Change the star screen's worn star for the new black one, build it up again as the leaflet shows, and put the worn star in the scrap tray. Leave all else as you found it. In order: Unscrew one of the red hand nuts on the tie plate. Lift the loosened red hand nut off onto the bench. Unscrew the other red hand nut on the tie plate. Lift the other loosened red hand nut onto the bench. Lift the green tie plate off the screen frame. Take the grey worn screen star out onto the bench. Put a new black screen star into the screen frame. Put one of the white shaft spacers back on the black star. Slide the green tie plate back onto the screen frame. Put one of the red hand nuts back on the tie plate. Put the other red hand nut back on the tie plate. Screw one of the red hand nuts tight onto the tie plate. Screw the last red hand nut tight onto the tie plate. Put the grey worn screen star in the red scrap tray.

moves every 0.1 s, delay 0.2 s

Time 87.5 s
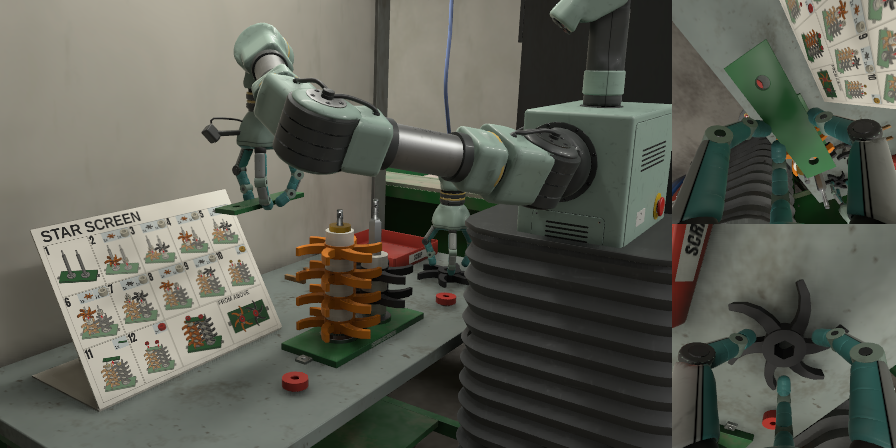C514 R572629663501600500582499443072t500456647i538522647m462522647e635556690 L473563541500600500421500561038t500538647i514484642m485484642e496526478

Rt500513500i489494500m511494500
Rt500501500i499500500m501499500
Rt500508497i490493496m510494496
R502499500t500516493i479487490m520488491
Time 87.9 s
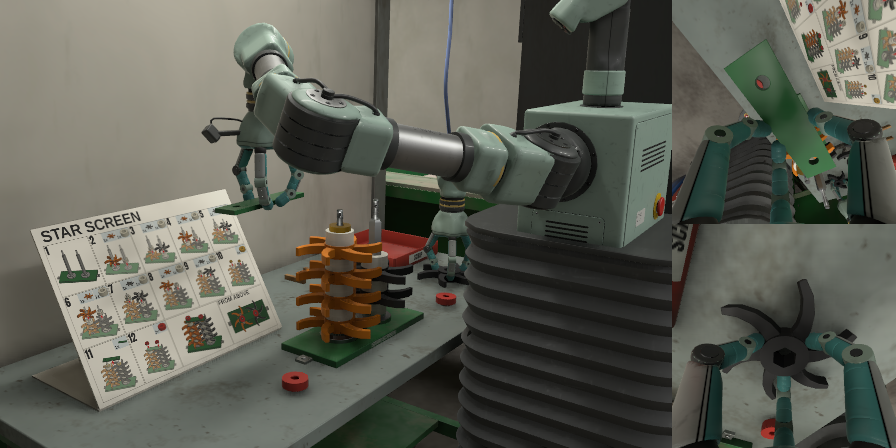C514 R572632663501600500582500443052t500467648i530518647m470518647e635557690 L473563541500600500421500561038t500538647i514484642m485484642e496526478

R501485499t500523490i472483485m528484486
R499467497i473484487m527485487
R494448489
R489437480t500521492
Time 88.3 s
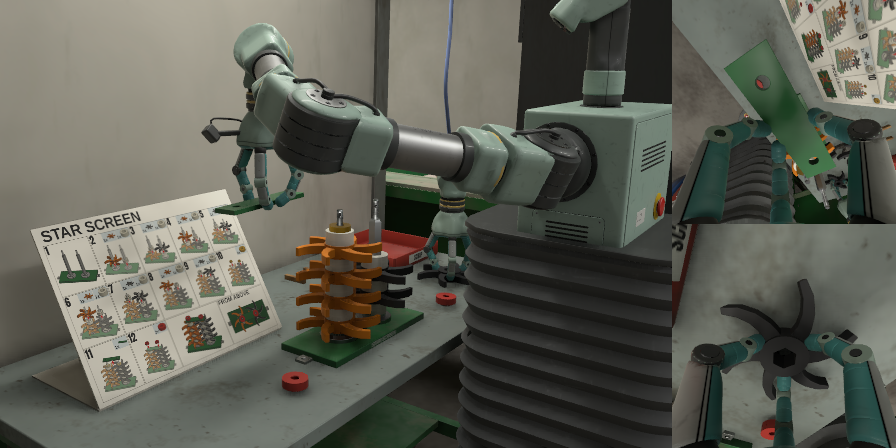C514 R572632663501600500582499443050t500468646i528517646m471517646e635557690 L473563541500600500421500561038t500538647i514484642m485484642e496526478

R481435469i474483487
R476438461
R472442455
R470444452
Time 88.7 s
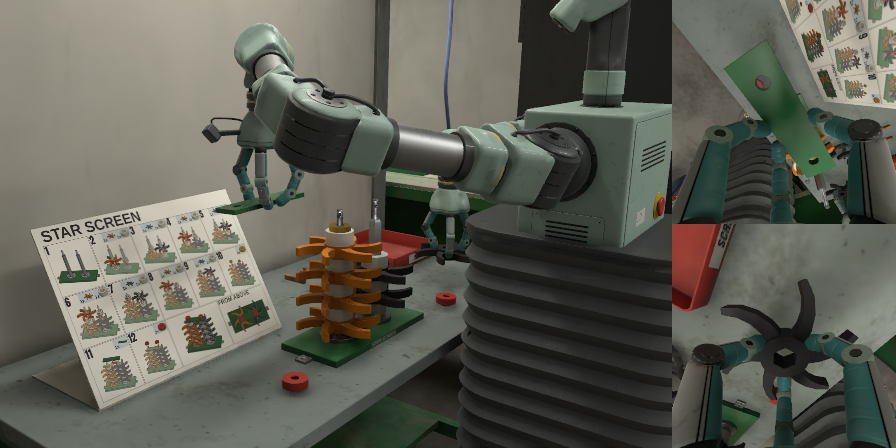C514 R568615658500600500582500443049t500468646i528517646m471517646e630549691 L473563541500600500421500561038t500538647i514484642m485484642e496526478

R470445451
R469445451
R469445451
R469446452
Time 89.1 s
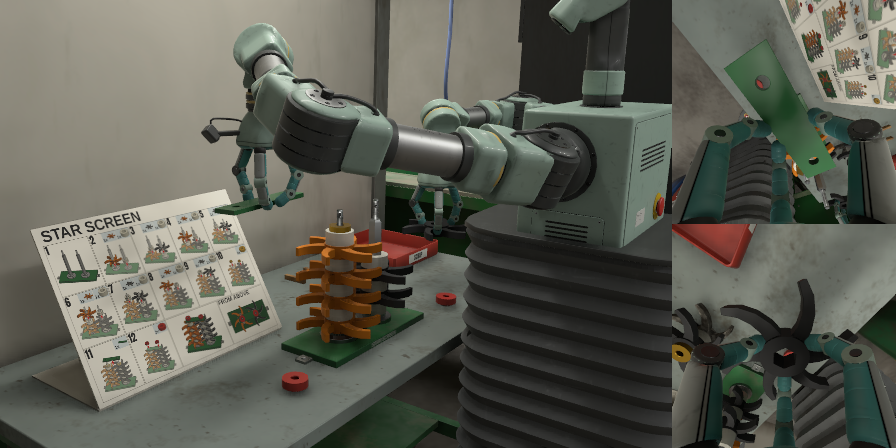C514 R557595642501600500582500443049t500468646i528517646m472517646e610537685 L473563541500600500421500561038t500538647i514484642m485484642e496526478

R469445452 Li493513494
R470446451m526483488
R469448449
R468452447
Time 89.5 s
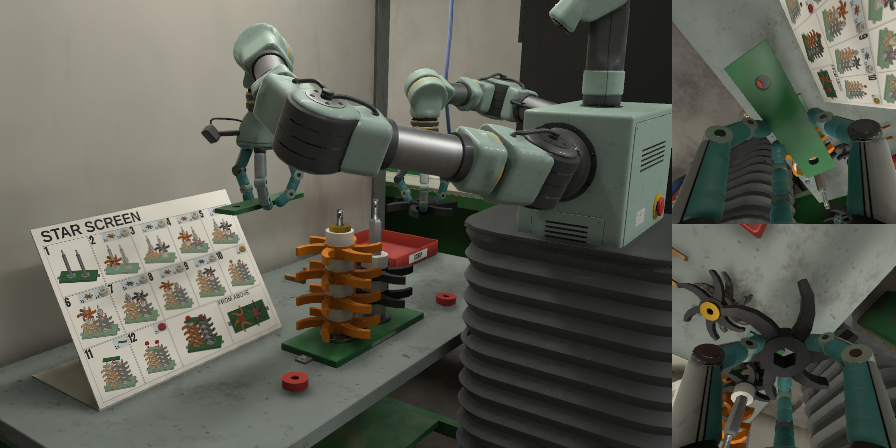C514 R548580629501600500582500443049t500468646i528517646m472517646e598528678 L473563541500600500421500561038t500538647i514484642m486484642e496526478

R466461444500499501500
R464470440
R462480438
R463489439
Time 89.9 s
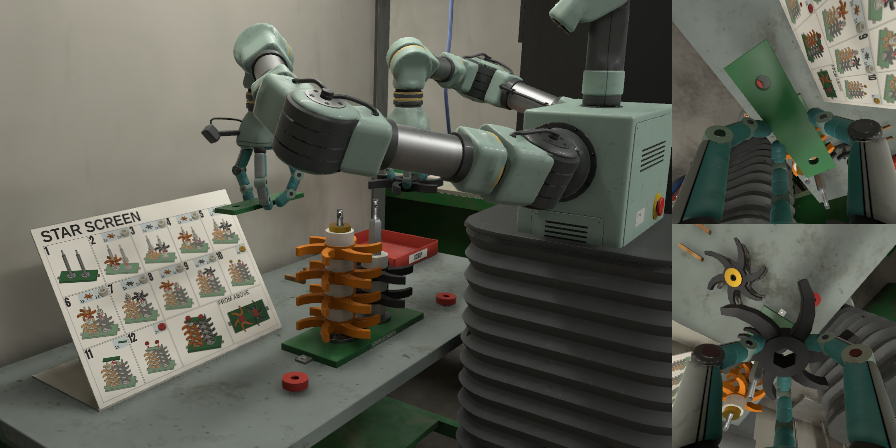C514 R536564611501600500583499444049t500468646i528517646m472517646e580515660 L473563541500600500421500561038t500538647i514484642m486484642e496526478

R470502451
R479513465e475513467
R489514481
hold
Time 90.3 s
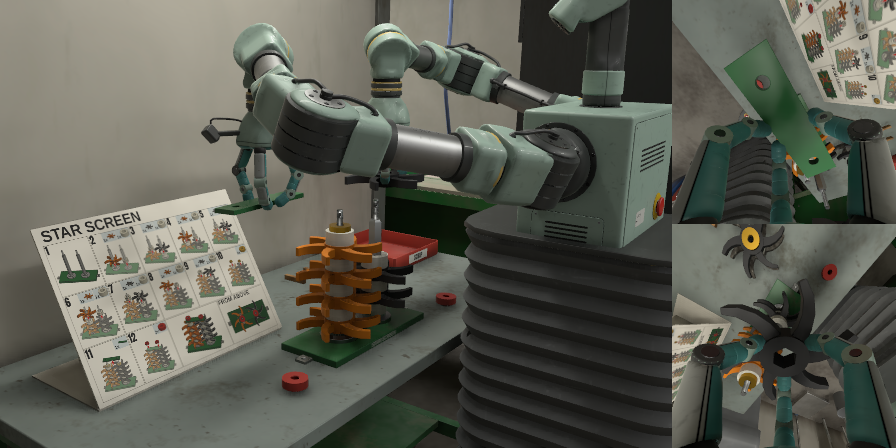C514 R524562593501600501583500444049t500468646i528517646m472517646e569514644 L473563540500600500421500561038t500538647i514484642m486484642e496526478

hold
R502499499
hold
hold
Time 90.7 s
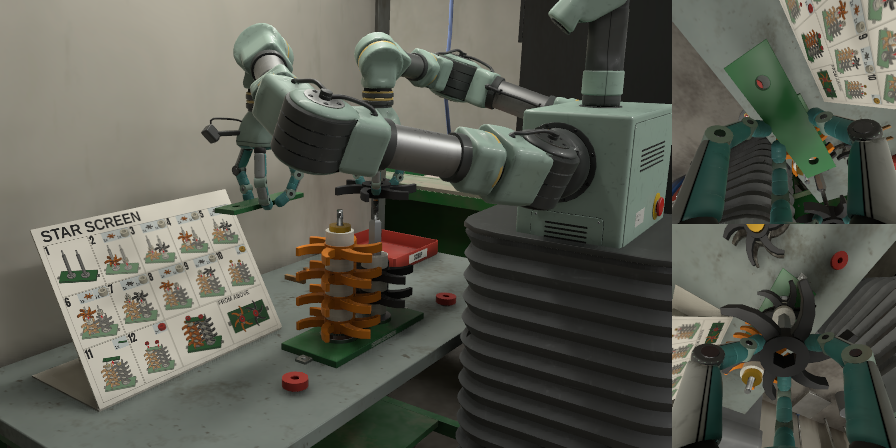C514 R521565590500600500583500444049t500468646i528517646m472517646e567516642 L473563541500600500421500561038t500538647i514484642m486484642e496526478

hold
hold
hold
R503498501
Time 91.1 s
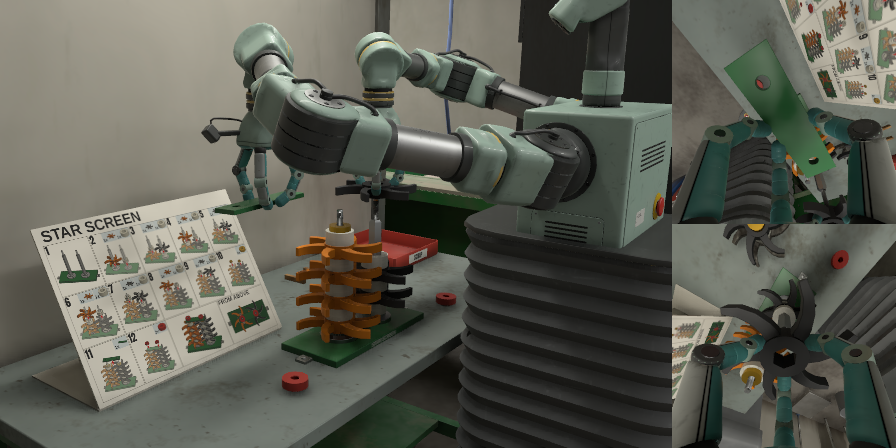C514 R521565589500600500583500444049t500468646i528517646m472517646e567516642 L473563541500600500421500561038t500538647i514484642m486484642e496526478

hold
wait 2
R502501501
R501505501
R501517501
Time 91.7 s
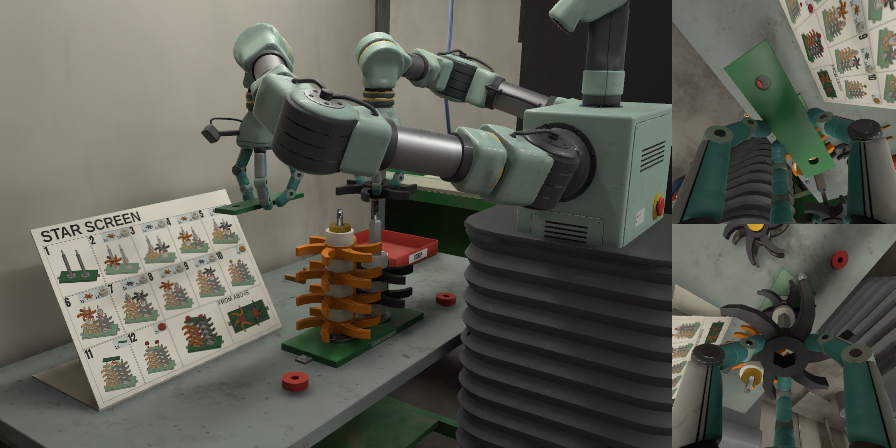C514 R522565589500600500583500444049t500468646i528517646m472517646e567516642 L473563541500600500421500561038t500538647i514484642m486484642e496526478

R502528501
R502534500
R502534500
R502533500
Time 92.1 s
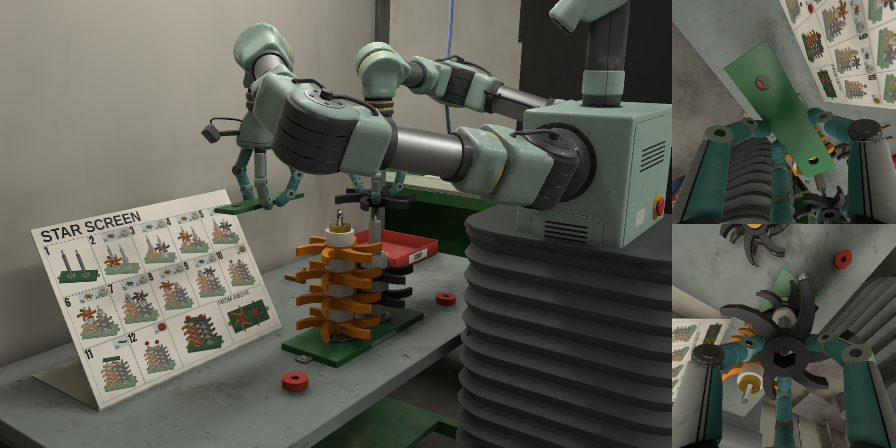C514 R521571590500600500583500444049t500468646i528517646m472517646e567519643 L473563541500600500421500561038t500538647i514484642m486484642e496526478

R503533500
R503538500
R502541500
R502538500i475482488m525483488
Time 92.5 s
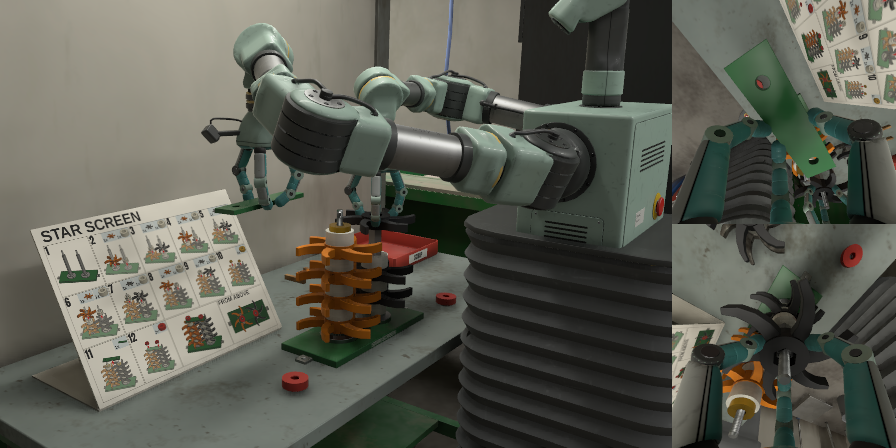C514 R521582590500600500583500444049t500468646i528517646m472517646e565527644 L473563541500600500421500561038t500538647i514484642m486484642e496526478

R502529501
R502517501
hold
R502502500 Li494514495m507513495
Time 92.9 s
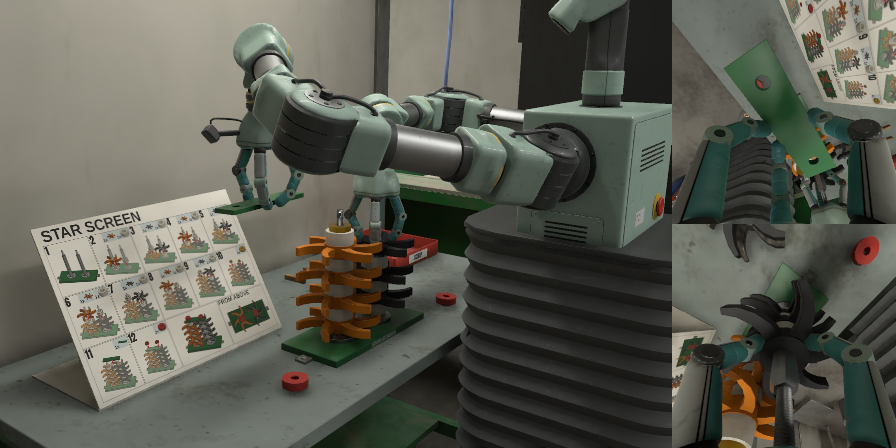C514 R522594590500600500583500444049t500468646i528517646m472517646e565536645 L473563541500600500421500561038t500538647i514484642m486484642e496526478

hold
Li492512494m508512494
hold
Rt500517494i481487492m519487492
R502500500t500506498i493495498m507495498
Rt500499500i501500500m499500500
